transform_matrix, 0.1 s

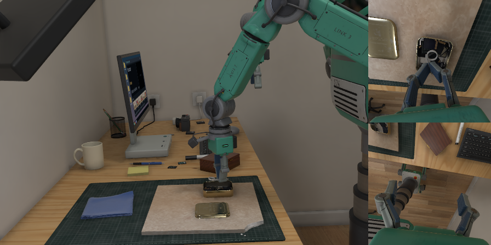R 354 -190 297, 0 0 -100, 0 -100 0, 116. L 489 81 62, 1 0 -100, 37 -93 0, 2. Base. Camera 497 1162 469, 8 -97 -21, -100 -7 -6
right matrix: 1.000 0.001 -0.003 0.354 0.001 -1.000 0.002 -0.190 -0.003 -0.002 -1.000 0.297; gripper: 0.116
left matrix: 0.929 0.370 0.006 0.489 0.370 -0.929 -0.002 0.081 0.005 0.004 -1.000 0.062; gripper: 0.002
base: 0.000 0.000 0.000

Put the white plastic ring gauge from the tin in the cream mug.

right matrix: 1.000 0.001 -0.001 0.353 0.001 -1.000 0.001 -0.190 -0.001 -0.001 -1.000 0.298
left matrix: 0.929 0.370 0.003 0.469 0.370 -0.929 -0.002 0.091 0.002 0.003 -1.000 0.096; gripper: 0.000
